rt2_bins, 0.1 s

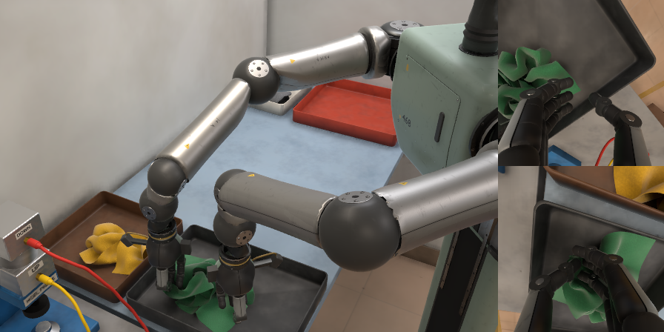R 651 -60 57, 0 -2 -100, -33 -94 2, 1, tips 0 -9 143, 23 -3 144, 0 9 148, -23 0 145. L 525 74 92, 0 -5 -100, -2 100 -5, 24, tips 0 22 145, 23 -20 147, 0 -20 146, -23 -20 146. Base. Camera 652 777 933, -18 -81 -56, -98 22 0

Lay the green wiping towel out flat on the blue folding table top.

0 128 124 131 129 128 121 255 128 128 128 128 128 128 128 128 128 128 128 128 128 128 128 128 128 128 206 128 128 128 128 128 128 128 128 128 128 128 128 128 128 128
